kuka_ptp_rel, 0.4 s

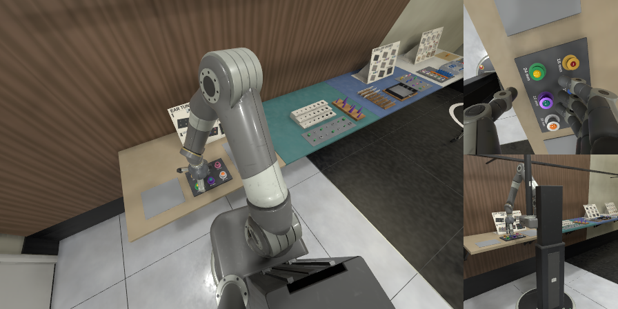R joints -11 32 18 129 -32 25 51, 423 188 77, 0 1 -100, 99 -13 0, 79, tips 0 -58 176, 30 42 178, 0 44 178, -30 42 178. Torso joints 862. Base. Camera 10 136 871, 55 -16 -82, -28 -96 0

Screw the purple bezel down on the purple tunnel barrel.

PTP_REL {A1 9.86, A2 1.80, A3 8.88, A4 0.46, A5 -12.59, A6 2.54, A7 -37.03}
GRIP(50.8)
SET_thumb({thumb_x 0.0, thumb_y 13.0, thumb_z 0.1})
SET_index({index_x 0.0, index_y -5.4, index_z 0.1})
SET_middle({middle_x 0.0, middle_y -6.9, middle_z 0.1})
SET_ring({ring_x 0.0, ring_y -5.9, ring_z 0.1})
